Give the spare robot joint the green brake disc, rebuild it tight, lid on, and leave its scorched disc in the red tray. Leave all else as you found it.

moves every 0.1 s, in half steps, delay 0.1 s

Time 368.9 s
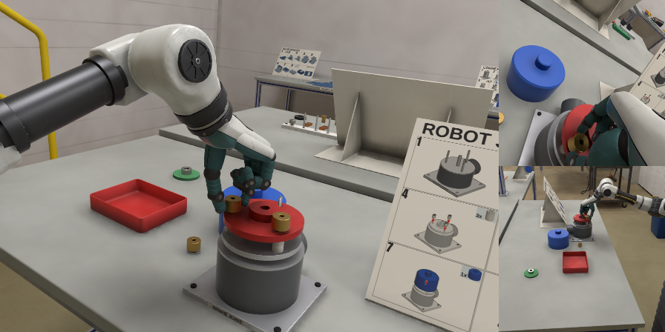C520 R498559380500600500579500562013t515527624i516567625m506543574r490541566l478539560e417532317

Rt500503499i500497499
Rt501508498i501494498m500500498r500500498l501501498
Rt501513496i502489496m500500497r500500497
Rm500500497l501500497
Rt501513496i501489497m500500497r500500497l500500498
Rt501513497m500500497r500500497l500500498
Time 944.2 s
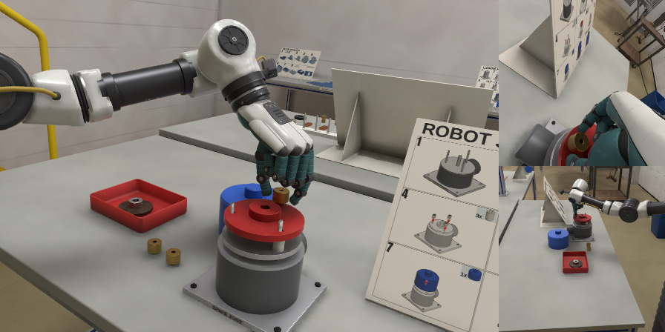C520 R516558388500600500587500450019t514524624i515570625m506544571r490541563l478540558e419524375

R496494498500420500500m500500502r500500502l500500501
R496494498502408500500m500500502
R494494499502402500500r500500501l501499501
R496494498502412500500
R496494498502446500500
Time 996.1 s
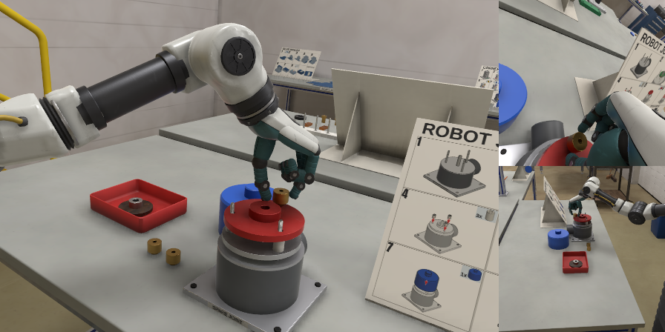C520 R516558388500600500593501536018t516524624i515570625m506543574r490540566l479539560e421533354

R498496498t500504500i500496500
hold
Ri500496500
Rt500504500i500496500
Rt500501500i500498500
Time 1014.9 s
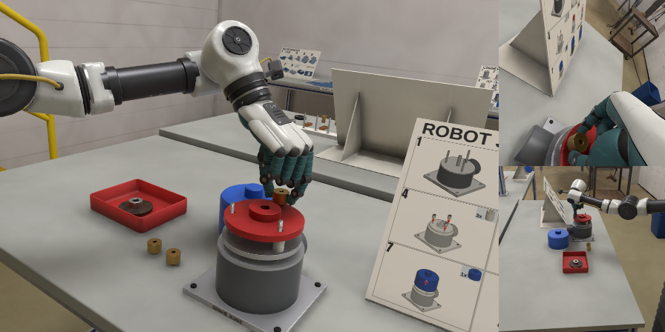C520 R517558388499600500579500439012t514528624i515565625m506545563r490543556l478542551e419520378

Ri500502500
Rt500498500i500501500m500499504r500498504l501498502
Rt501498500i500501500m500499506l501498503
Rm500500506r500498507l500498506
Ri500501501m500500506l500499505
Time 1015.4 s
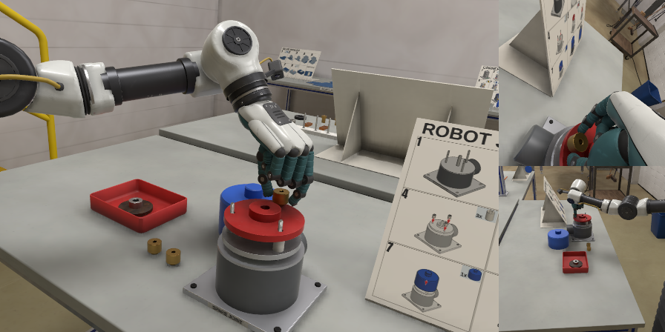C520 R517558388499600500579500439017t514525624i515569625m506544567r490541559l479540554e419520378

R494496499500488500500m500500505
R496496498502464500500m500499504r500500502
R496496498500444500500m500500502r500500502l500500502
R496496498500430500500m500500502
R496494500500416500500r500500502
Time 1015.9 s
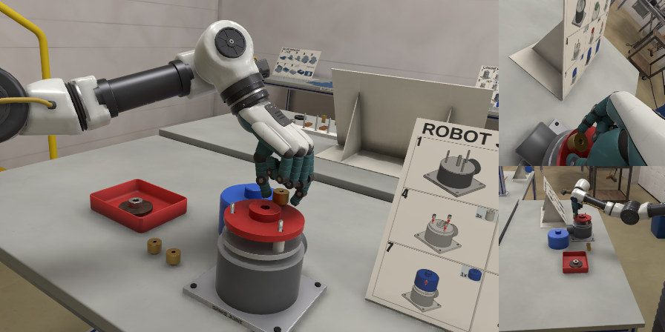C520 R516558388499600500592501462017t515524624i515570626m507543573r490541565l478539559e419528372

R496494500502406500500
R496494500502402500500
R496496498502418500500
R496496498502454498500
R496496500
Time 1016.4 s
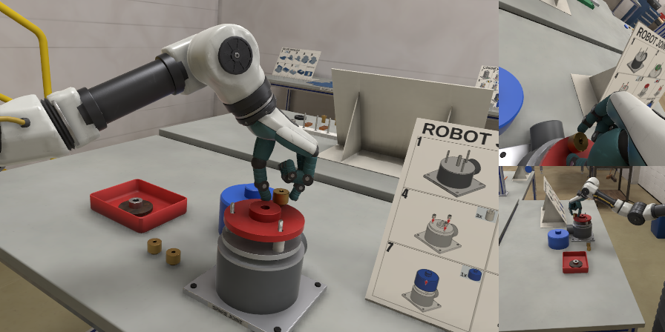C520 R516558388499600499594501534017t515524624i515570626m507543574r490540566l478539560e420534355

R496496500502498500500t500499501
hold
hold
Rt500505500i500494500
Rt500506500
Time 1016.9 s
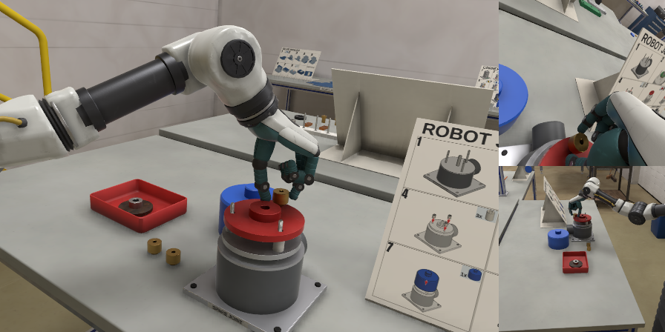C520 R516558389500600500593500536018t515523625i515570626m507543574r490540566l478539560e421533354

Rt500506500i500494500
Rt500504499i500495499m500500499r500500499
Rt500508498i501490497m500500497r500500498l501500498
Rt501512496i502487495r500500497
Rm500500497r500500497l501501497
Rt501513496i502487496m500500497r500500497
Rm500500497r500500497l500500498
Rm500500497r500500497l500500498
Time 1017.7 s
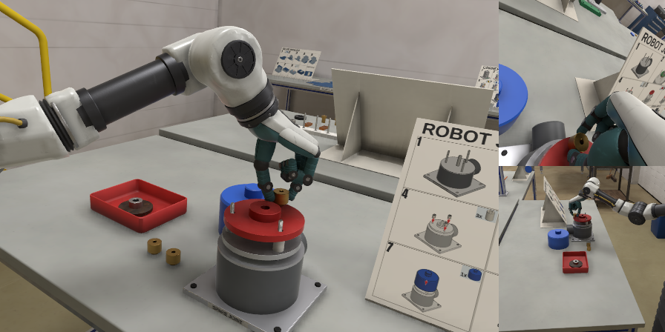C520 R516558389500600500593500536009t515530624i515564625m507544571r490541563l479540556e421533354

R496494498500504500500m500500497l500500498
R496494498500534500500i502486496m500500497r499500497l500501498
R496496500500570500500m500500497l500501498
R496496500498594500500m500500497r500501497l500501498
R496496500498598500500
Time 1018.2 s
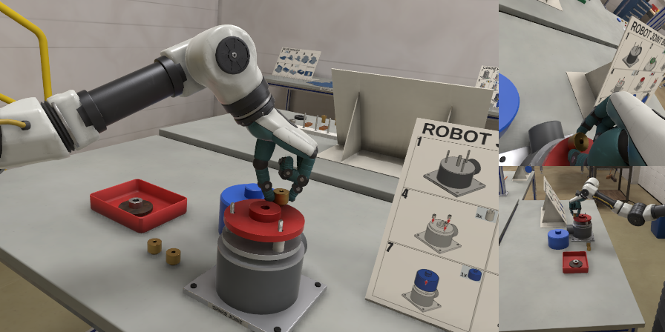C520 R516558388499600501599500514009t514530624i515564625m507544566r490540559l479541553e420535357

R496494500498588500500
R496494498500574500500i502487496m500501499r499501499l500501499
R496494496500566500500
R494494497498546500500t503510497i501489497m500501499r499501499
Rt503506498i501494498r500501499l500500499
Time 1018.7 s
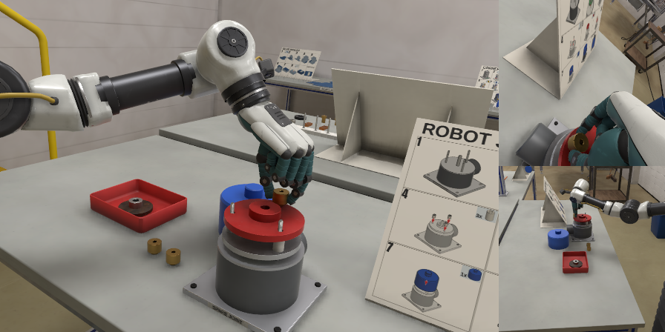C520 R517558388499600501584501446009t514530624i515563625m507545563r490542556l478542551e419524375

Rt503504499i501496499r500501500
R494494499500500498500m500500501r500500501l501499501
Rm500500502
Rt501506499i500495499r500500501
Rt500503499i500497499
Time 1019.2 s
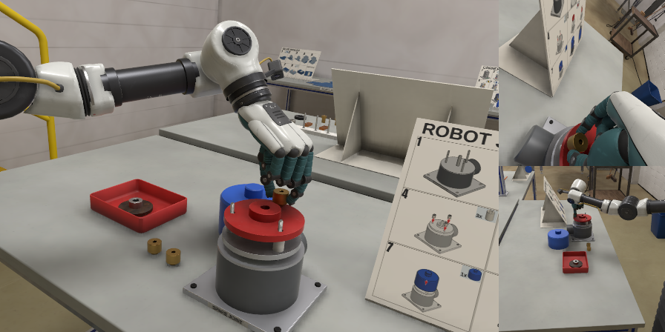C520 R517558388500600500579500439011t516529624i516564625m507545564r490542557l478541552e419521377

Rt500501500i500499500m500500499r500500499l500500499
Rt500498500i500501500
Rt500496500i500503500
Rt500496500i500503500
hold
Ri500502500m500499504r500499502l500500503
Rt500499500i500502500m500499507r500499506l500499503
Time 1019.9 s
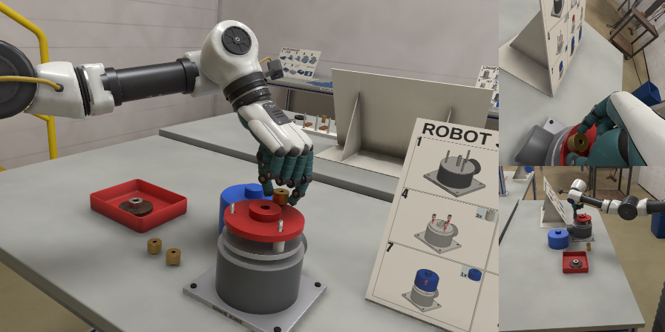C520 R517558388500600500579500439016t515525624i515568625m507545563r490542556l478541551e419520377

Rm499498507r500500505l501498506
Rm499500506r500499503
R496496498500492500500m500500502r500500502l501499504
R496496498500470500500m500500502r500500502
R494496499500450500500m500500502r500500502l500500502
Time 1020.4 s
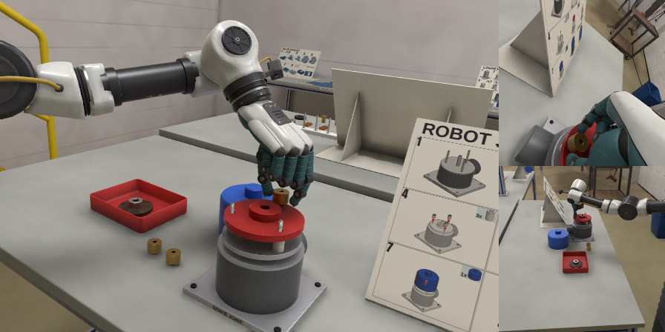C520 R517558388500600500580500440017t515524624i515570625m506543572r490541562l479539557e419521377

R494496499500434500500r500500502
R496494498500422500500r500500502
R496496498500408500500r500500502
R496496498502402500500
R498496498502410500500r500499501
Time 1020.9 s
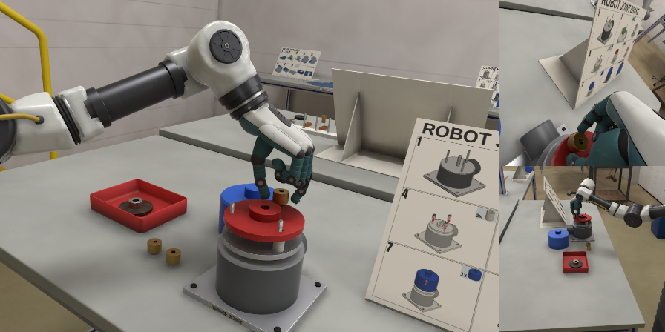C520 R516558388499600499600501494017t515524624i516570625m506543574r490541565l479539559e419534362

R498494500502442500500
hold
Rt499499501
hold
Rt500501500i500499500
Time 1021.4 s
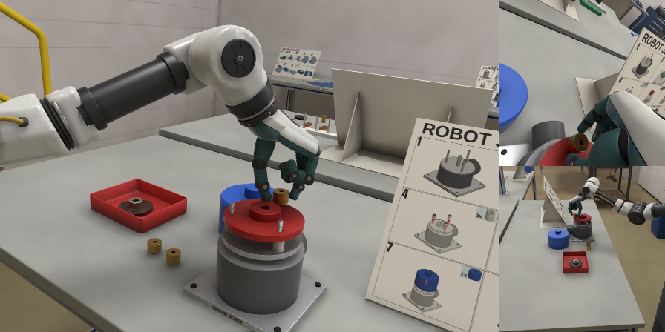C520 R516558389500600500593501536018t515524624i516570625m506543574r490540566l479539559e421533354

Rt500506500i500495500
hold
Rt500505500i500495500
Rt500503499i500497499
Rt501508498i501492498m500500498r500500498l500500499
Rt501513496i502487496m500500497r500500497l501500497
Rt501514496i502486496m500500497
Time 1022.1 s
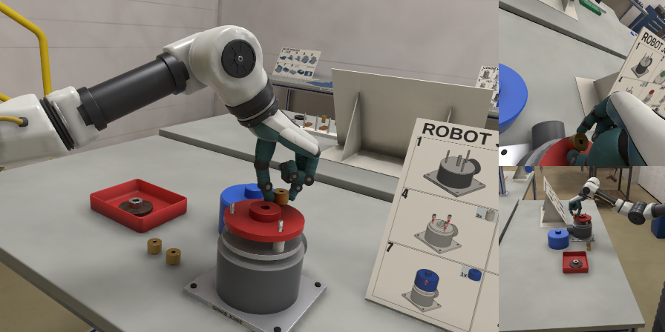C520 R516558388499600500593501536010t515529624i516565625m506543573r490540565l479539559e421533354

Rm500500497r500500497l501501497
Rt501511497i501489497m500500497r500500497l501500497
Rt500507498i500493498m500500497
R496494498500524500500t500505499i500495499m500500497r500500497l500500498
R496494498500560500500m500500497
R494494501500588500500r500501498l500501499
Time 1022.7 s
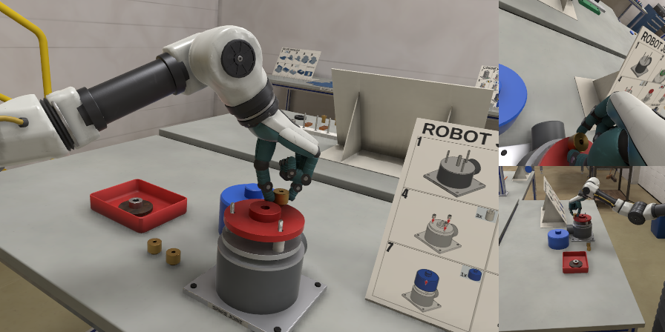C520 R516558388499600500595501531010t515529624i515565625m506543568r490540561l480539554e420533355

R494494501500598500500t501506498i501493498m500501498l500501499
R494494501498592498500t502507498i501492498r500501498
R494494501498578498500t502508498i501490497m500501498l500501499
R494494499498568500500t502509498i501489497r500501498l500501499
R494494499500552500500t502511497i502487496l500501499
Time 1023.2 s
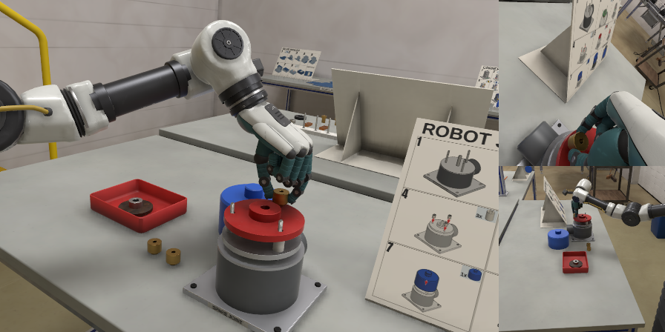C520 R516558388500600501591501459009t515531624i516564625m506544564r490541558l479540552e418529371

R494494499498528500500t502512497i502487496r500501499l500501499
Rm500500499r499501499
hold
Rr499501499
Rt501509498i501490497
Rt500503499i500497499
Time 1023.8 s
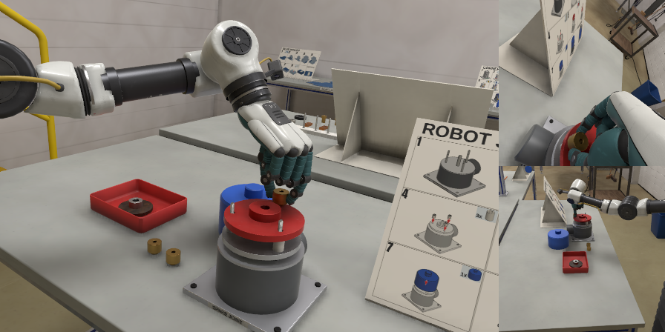C520 R516558388499600500579501439009t515531624i516565625m507545563r489543556l478542551e419520378

Rt500499500i500501500r500499500
Rt500497500i500503500
Rt500496500i500504500
hold
Rt500497500i500501500m500500502r500500502l500499501
Rt501497500i500501500m500499506r500499504l500500503
Rm500498507l500499504
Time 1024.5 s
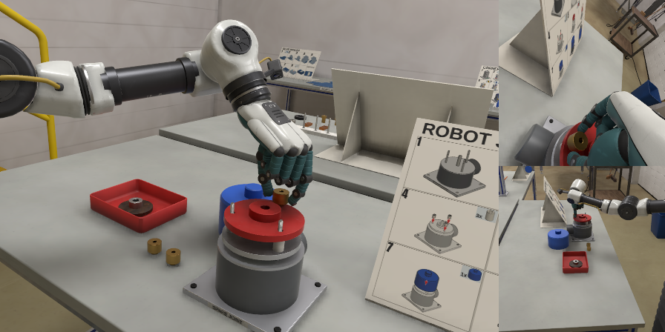C520 R516558388499600500579501439016t514527624i516569625m506545563r490542557l478542551e419520378

Rm500499507r500499506l501497504
R496496498502496500500m500500506l501498505
R496498498502476500500m500500502r500500504
R494498497500454500500m500500502
R494496497500438498500r500500502l500500502
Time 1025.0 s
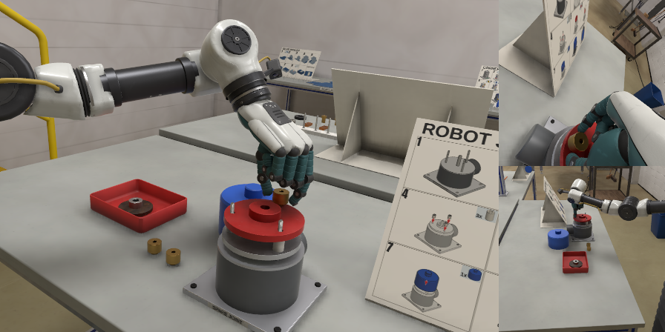C520 R516558388499600501582501443017t515524624i516570625m507543573r490540564l479539558e419523376

R496494498500422498500m500501502l500500501
R496494500500410500500
R496496498500404500500
R498494498502404500500
R498496498502434500500
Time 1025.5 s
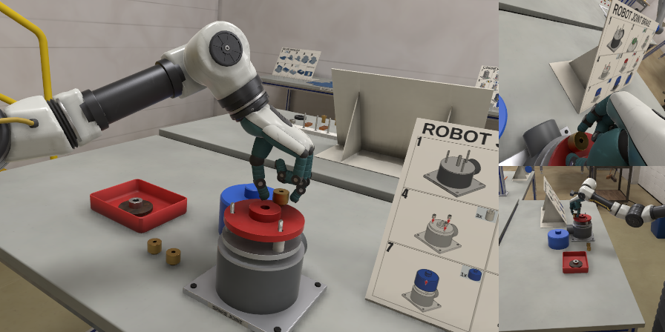C520 R516558388499600499600501507018t515524624i516570625m507544574r490540566l479539560e419535359

R498494500502470500500
Ri499500500
Rt499499501
hold
R496496498t499504500i500495500
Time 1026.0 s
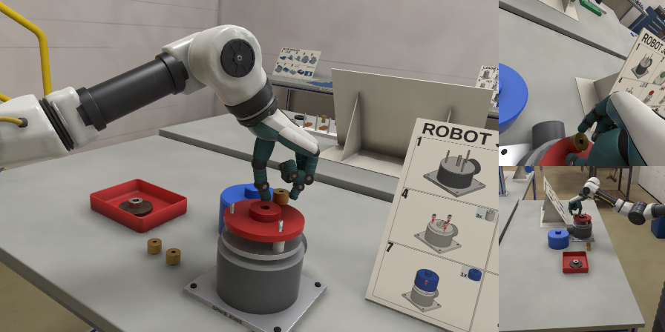C520 R516558389500600500593500536019t515524624i515570625m507544574r490540566l479539560e421533354

Rt499506500
Ri500495500
Rt500502500
Rt501505498i501494498m500500498r500500499l500500499
Rt501509497i502490497m500500497r500500497l501500497
Rt501510497i502489497m500500497
Rt501510497i502488497m500500497r500500497
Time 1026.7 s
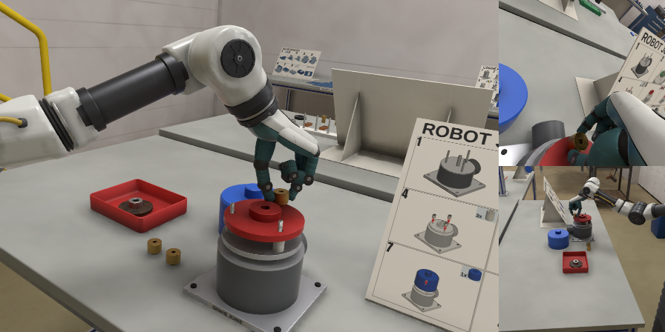C520 R516558388500600500593500536010t515530624i515565625m507544573r490540565l479539558e421533354

Rm500500497r500500497l501500498
Rm500500497l500500498
R494494501500516500500m500500497r500500497l500500498
R494494501500552500500m500500497r500501497l500500498
R496494500500584500500
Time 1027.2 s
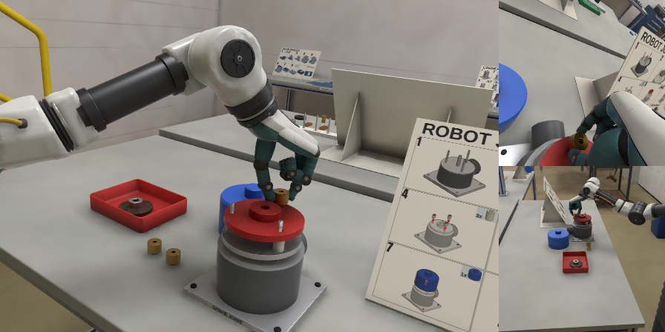C520 R516558388500600500594500533009t515531623i516565625m507544568r490540561l479539555e420534354

R496494498500598500500t502511497i501487496m500500497r500501497l500501498
R496494498500594500500t503511497m500500497
R494494499498582500500r500501498l500501498
R494496499498572500500m500501498l500501499
R494496499498558500500
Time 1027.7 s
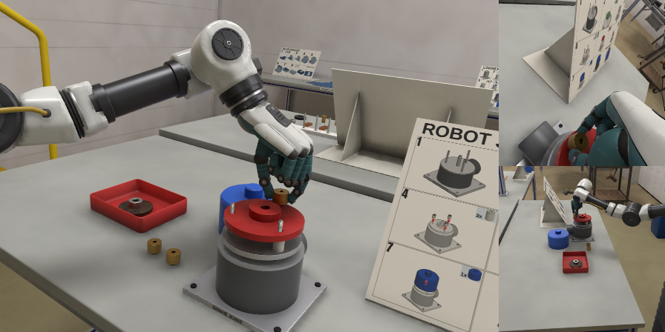C520 R516558388499600501592501461009t514531623i515564625m507544564r490541557l479540552e419530370

R494496499498534498500r500502499l500501499
hold
hold
Rt502510498i502489497
Rt501504499i501496499
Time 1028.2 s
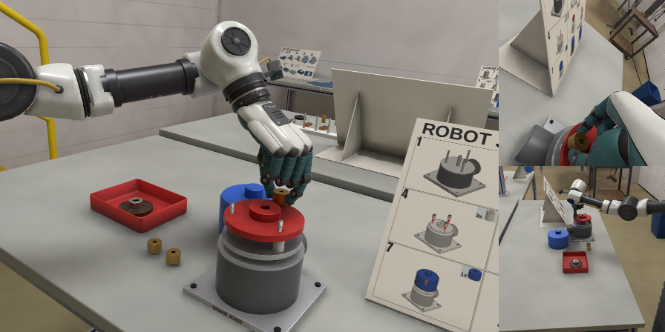C520 R516558388500600500579500439009t515530624i516564625m507545563r490543556l478542551e419521377

Rt500499500i500501500
Rt500497500i500503500
Rt500496500i500503500
Ri500502500
Rm500500501r500499501l500499501
Rt500498500i499501500m500499505r500500503l501497503
Rm500499506r500499505l501498505
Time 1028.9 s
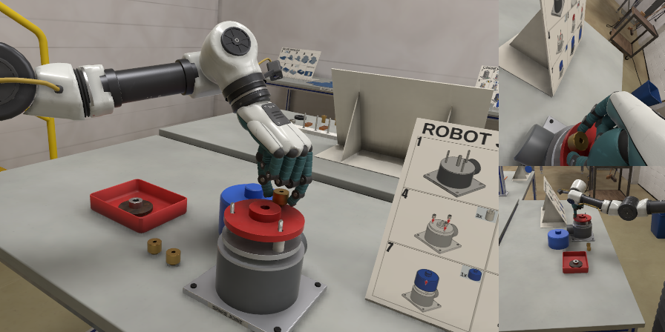C520 R516558388500600500579500439015t515526624i515568625m507545563r490543556l478541551e419521377

Rt500498500i500502500m499500506r500497505
R496494498500498500500m499500503r500498506l500500503
R496496498500480500500t500499501m500500502r500500503l500501503
R496494498500456500500m500500502r500501503l500500503
R496496498500438500500m500500502r500500502
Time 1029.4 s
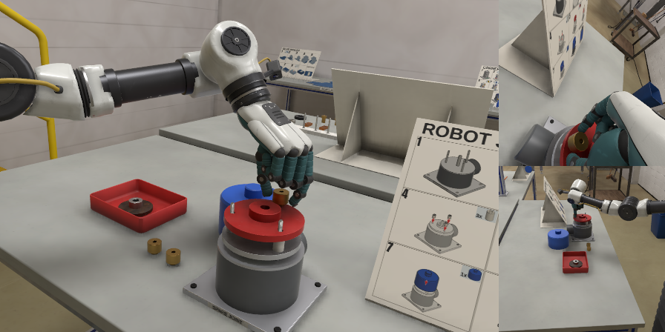C520 R516558388500600500582500442018t515524624i515570625m506544570r490541563l478539556e419522376

R496494498502424500500m500500502
R496496498502410500500m500500502l500500501
R496496496500402500500m500500502r500499501
R496494498500402500500m500500502
R496494500502432500500
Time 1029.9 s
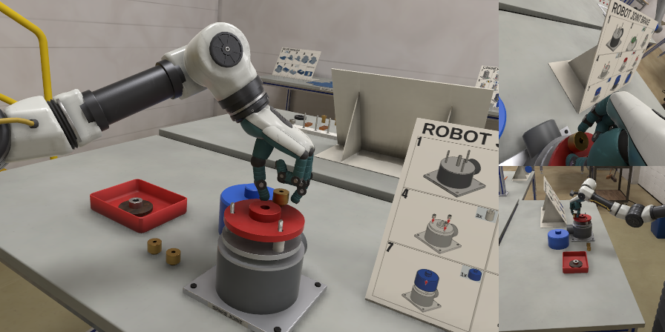C520 R516559388499600499600501506018t515524625i515570625m506544573r490540566l478539559e419535359

R498494500502468500500m500500501
hold
hold
R496496498502500500500t499499499
hold
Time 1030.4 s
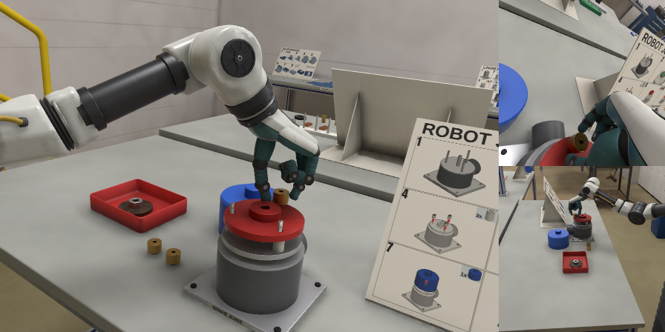C520 R516558388500600499593501536018t515524625i515570625m506544574r490540566l478539559e421533354

hold
Rt499503500i499496500
Ri500496500
Ri500496500
Rt500503500i500495500
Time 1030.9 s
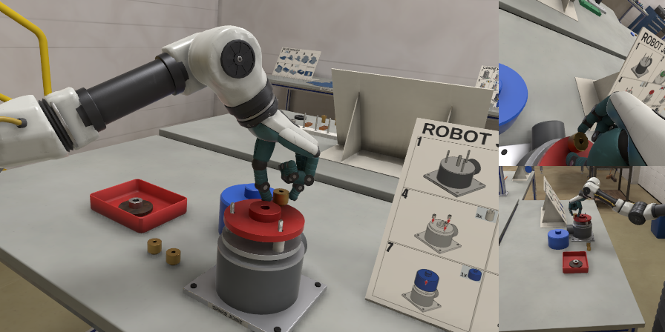C520 R516558388500600500593500536015t515526624i515568625m506544574r490540566l478539559e421533353

Rt500503500i500496500
Ri500501500
Ri501495499r500500499
Rt501507498i502490497m500500497r500500497l501500498
Rt501512497i502485496
Rm500500497r500500497l501500497
Rt501512497i502486496m500500497r500500497
Rm500500497r500500497l500500498
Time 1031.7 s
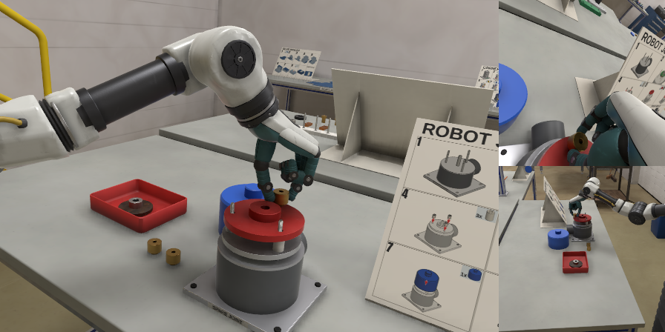C520 R516558388500600500593500536010t515530624i516564625m506544571r490540563l479539557e421533353

Rm500500497r500500497l500500498
Rm500500497r500500497l500501498
R494496499500514500500
R494496499500550500500m500500497r500501498l500501498
R494496501500582500500
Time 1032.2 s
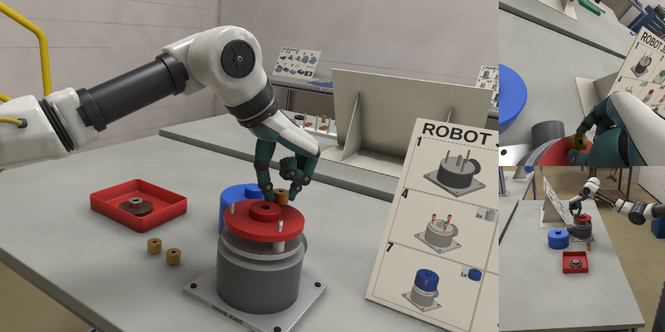C520 R516558388500600500594500533010t515530624i516565625m507544567r491540559l479540554e420534354

R496496500500598500500i501486496m500500497r499501498l500501498
R496494500498594500500
R496494500498582500500
R496496498498572500500t504512497m500501499r500502499l500501499
R496496498500560500500
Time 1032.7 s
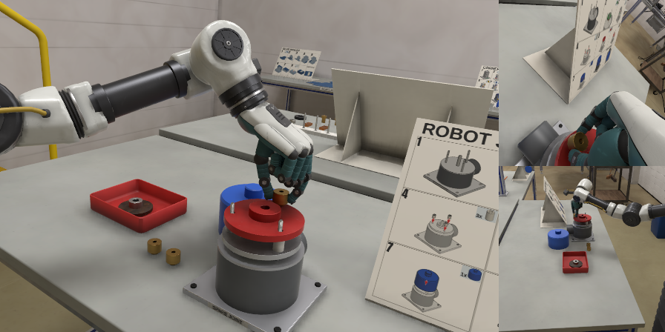C520 R516558388499600501593501462009t514530624i515564625m507544563r490541557l478541552e419530370

R494494499498536498500
hold
hold
R496496498500500500500
hold
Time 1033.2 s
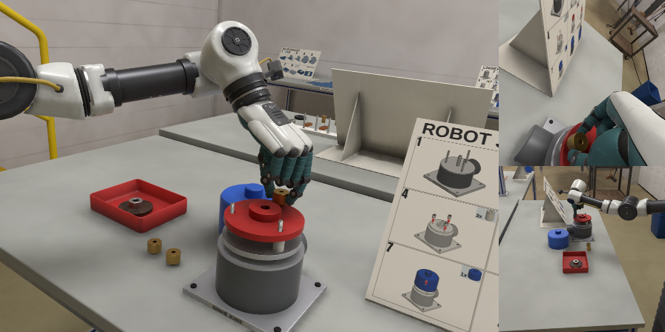C520 R516558388500600500579500439009t515530624i515564625m507545562r490542556l478542551e419521377

Rt502508498i501492498
Rt500502500i500498500
Rt500498500i500502500
Rt500496500i500503500
R494496499t500496500i500504500
hold
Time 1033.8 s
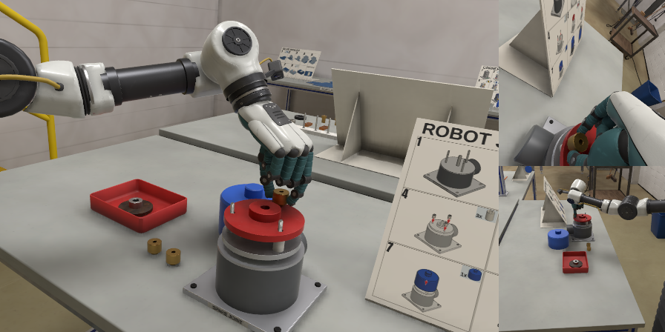C520 R517558388500600500579500439013t515528624i515566625m507545562r490542556l478542551e419520378

Rt500498500m500499504r500500503l501498502
Ri500502500m500499506r500499504l500499503
Rt500499500m500500507r500497504l501498505
Rm500500506r500498505l500499503
Rm500500505r500500504
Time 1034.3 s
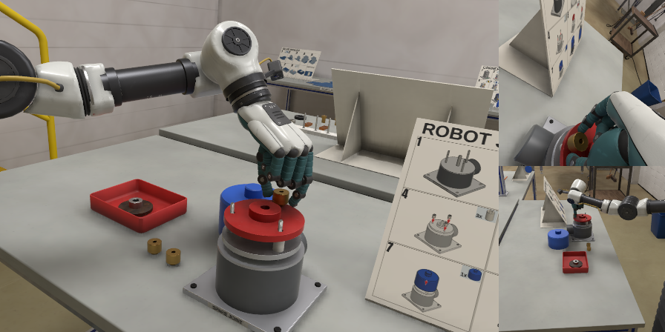C520 R516558388500600500579500439017t515525624i515570626m507544568r490541560l478541554e419520377

Rm500499504r500500504l500498503
R496496498500492500500m499500502
R496496498500470500500m499500502r500500502
R496496496500450500500l501500501
R496496496500436500500m500500501r500500501
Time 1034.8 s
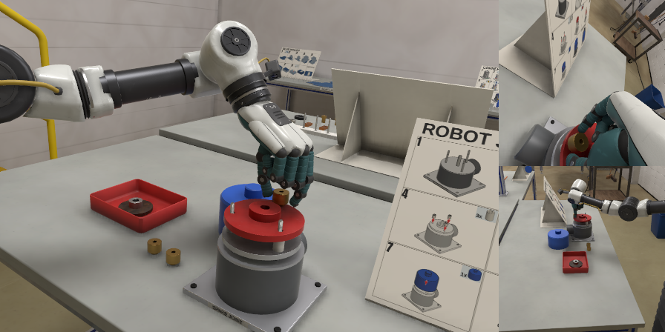C520 R517558388499600500584501445018t515524624i515570626m506543574r490540565l478538558e419523375

R496494496502420500500l500501501
R496494498502408500500
R496494498502402500500
R496494500502410500500
R496494500502442498500
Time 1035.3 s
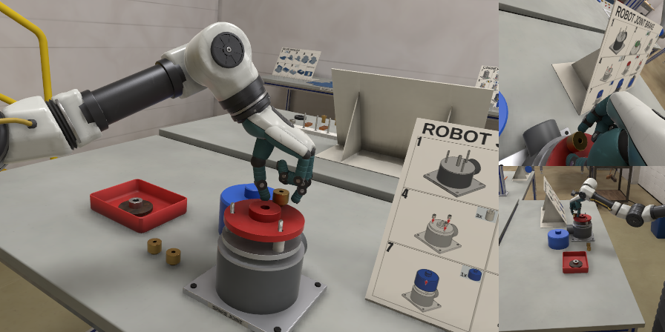C520 R516558388499600500599501511018t515524624i515570626m506543574r490540566l479539559e419534358

hold
Rt499499500
hold
Rt499501500i500498500
Rt499505500i500494500
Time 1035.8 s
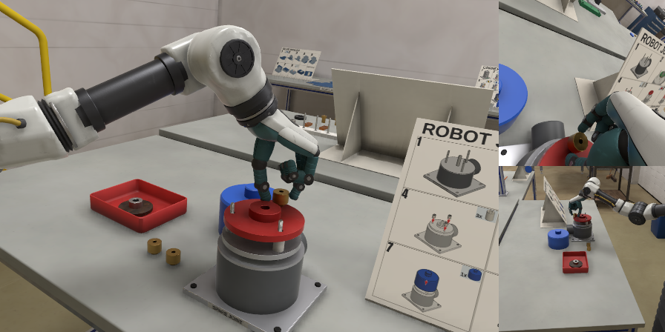C520 R516558388500600500593500536018t516524624i515570626m506543574r490540566l479539559e421534353

hold
Rt499504500i500494500
Rt500501500i500497499
R496496500t500505499i501493498m500500498r500500499l500500499
Rt501510497i502489496m500500497r500500497l501500497
Rt501511497i502488497m500500497
Rt501512497i502487497m500500497r500500497l501501497
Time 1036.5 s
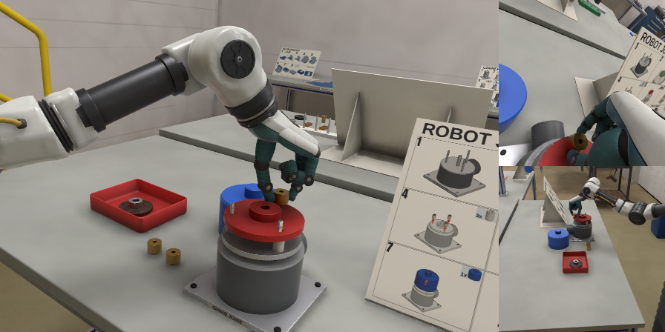C520 R516558388500600500593500536010t515529624i516565625m506543572r490540564l479539558e421534353

Rm500500497r500500497l501500498
Ri501487496m500500497r500500497l500500498
R496496500500524500500i501486496m500500497r500500497l500500498
R496496500500560502500t501512496m500500497r500500497l500500498
R494496501500588502500t502513496m500500497l500501498
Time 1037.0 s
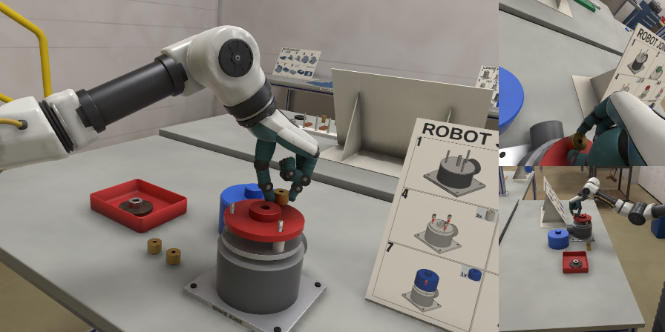C520 R516558388500600500596500526010t515530624i515564625m506544568r490540560l479539554e420534354

R494496501500598500500m500500497r500501498l500501498
R494496501498592498500
R496496500498580500500m500501498r499501499l500501499
R496496500498568500500
R496496500498552500500r499501499l500501499
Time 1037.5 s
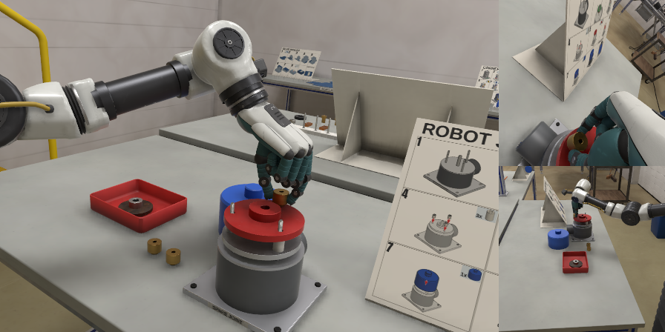C520 R516558388499600501589501454009t514530624i515564625m506544564r490541557l479541552e418529371

R496496500500528500500
R496496498500510500500
Rt504513497m500501499r500502499
hold
Rt503510497i502490497r500501499
Rt501504499i501496499m500499500r500499500
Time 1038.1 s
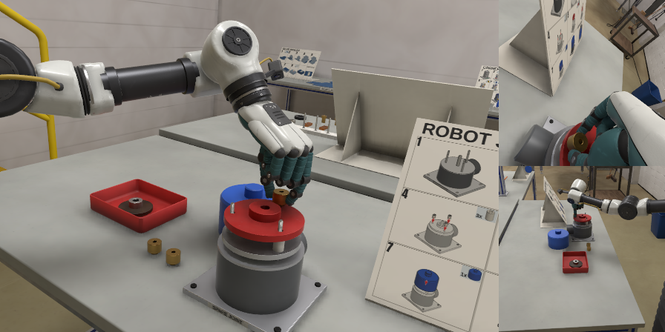C520 R516558388499600500579501439011t515529624i516564625m506545563r490542556l478542551e419520377

Rt500499500i500501500m500499501
Rt500497500i500503500
Rt500495500i500505500
Ri500504500
Rt500498500m500499503r500499502l500499501
R494494499t500499500m500500506r500499506l500498505
Ri500501500m500500506l500499504
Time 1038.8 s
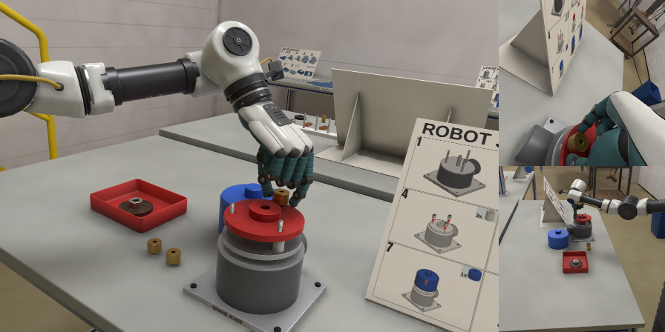C520 R517558388499600500579501439017t514524624i515569626m506544565r490541557l478541551e419520377

Rm500500506l500499503
R496496498500498500500m500500502r500500502l501498503
R496496498500478500500t501499500m500500502r500500502l501499503
R496496498500454498500m500500502r500500502l501499503
R494498497500438498500r500500502
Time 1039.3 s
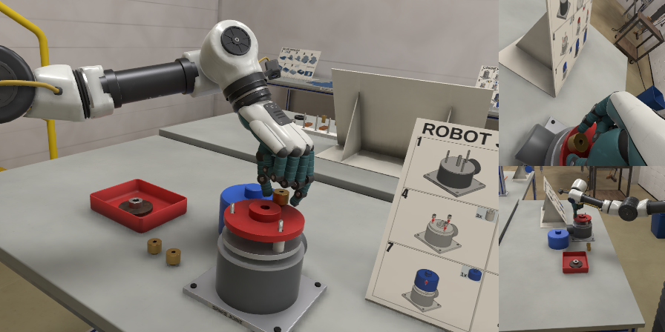C520 R516558388499600500584501446018t515524624i515570626m506544571r490541563l479539557e419522376

R496496498500426500500m500500502r500500502l500500501
R496496498500412500500m500500502l500501501
R496496498502404500500
R496496498502402500500
R498492500502430500500
